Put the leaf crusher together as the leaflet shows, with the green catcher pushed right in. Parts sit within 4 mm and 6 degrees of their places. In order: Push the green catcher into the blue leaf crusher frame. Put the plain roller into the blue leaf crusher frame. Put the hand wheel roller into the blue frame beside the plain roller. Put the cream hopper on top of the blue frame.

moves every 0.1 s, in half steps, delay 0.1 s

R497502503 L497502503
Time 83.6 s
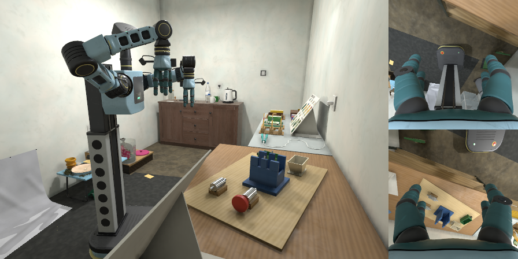C514 R468510474500600499505501600112t519434631i519566631m481566631r481434631e400482450 L491533560499600500496500400112t519566631i519434631m481434631r481566631e477495635

L497502503 B501500497
B503499489
B506497479
B510495468
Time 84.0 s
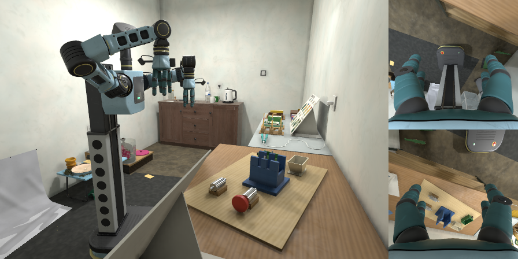C514 R467510473500600498506502600112t519434631i519566631m481566631r481434631e399482450 L492533559499600500494500400112t519566631i519434631m481434631r481566631e479495633

R497502500 B513494458
B515493448
B517492440
B519491433
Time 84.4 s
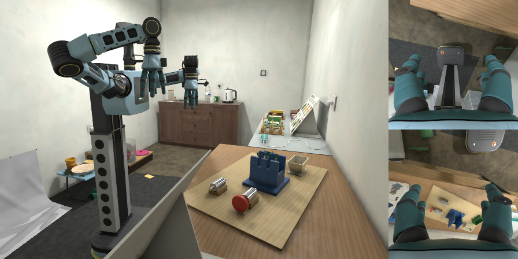C514 R461511461499600499518502598112t519434631i519566631m481566631r481434631e389483447 L495534544499600500482500402112t519566631i519434631m481434631r481566631e490495619

B521490428
B522489423
R486504500 B523488420
B524488419
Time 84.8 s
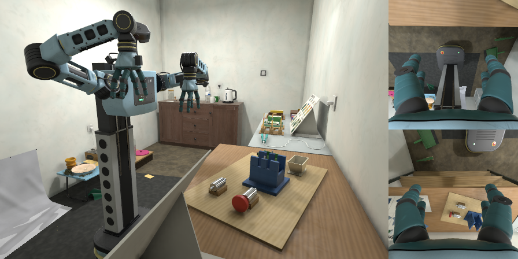C514 R443510444499600499538501593112t519434631i519566631m481566631r481434631e370485445 L494533517499600500462500407112t519566631i519434631m481434631r481566631e505495591

R490502506 B524489420
B523489421
B522489424
R488504505 B520490429
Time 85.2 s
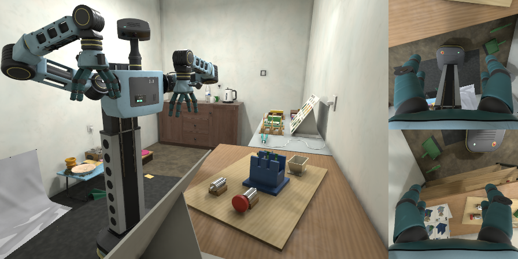C514 R418510428499600499561502579112t519434631i519566631m481566631r481434631e349485447 L486534485499600500439500421112t519566631i519434631m481434631r481566631e516495558

B518491436
R492502509 B517492443
B515493451
B512495461
